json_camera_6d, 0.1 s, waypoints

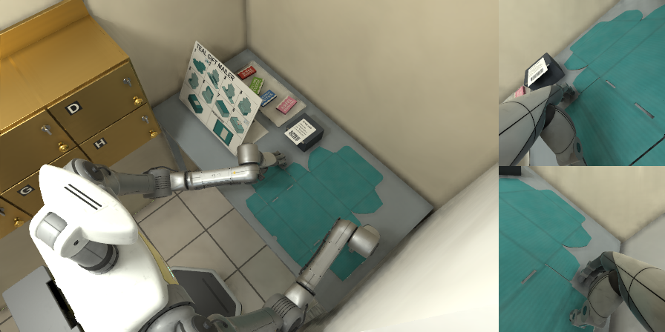R 399 287 1330, -12 56 82, 73 -50 46, 53, tips 13 15 134, 25 84 136, 6 84 135, -11 84 131. L 67 37 1486, -12 55 83, -81 43 -40, 104, tips 6 39 115, 25 -142 112, 7 -143 112, -12 -143 108. Base. Camera 2146, -2 -46 -89
{"right": {"position": [0.399, 0.287, 1.330], "rotation": [-0.670, -0.653, 0.353, 0.733, -0.505, 0.457], "gripper": 0.053, "thumb": [0.013, 0.015, 0.134], "index": [0.025, 0.084, 0.136], "middle": [0.006, 0.084, 0.135], "ring": [-0.011, 0.084, 0.131]}, "left": {"position": [0.067, 0.037, 1.486], "rotation": [0.575, 0.719, -0.390, -0.809, 0.428, -0.404], "gripper": 0.104, "thumb": [0.006, 0.039, 0.115], "index": [0.025, -0.142, 0.112], "middle": [0.007, -0.143, 0.112], "ring": [-0.012, -0.143, 0.108]}, "base": [0.000, 0.000, 0.000]}

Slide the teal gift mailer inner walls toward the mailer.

{"right": {"position": [0.398, 0.289, 1.332], "rotation": [-0.669, -0.652, 0.355, 0.735, -0.510, 0.448], "gripper": 0.051, "thumb": [0.013, 0.017, 0.134], "index": [0.025, 0.084, 0.136], "middle": [0.006, 0.083, 0.135], "ring": [-0.011, 0.084, 0.131]}, "left": {"position": [0.067, 0.037, 1.486], "rotation": [0.576, 0.718, -0.390, -0.809, 0.433, -0.399], "gripper": 0.104, "thumb": [0.006, 0.038, 0.115], "index": [0.025, -0.142, 0.112], "middle": [0.007, -0.143, 0.113], "ring": [-0.011, -0.143, 0.108]}, "base": [0.001, 0.000, 0.000]}
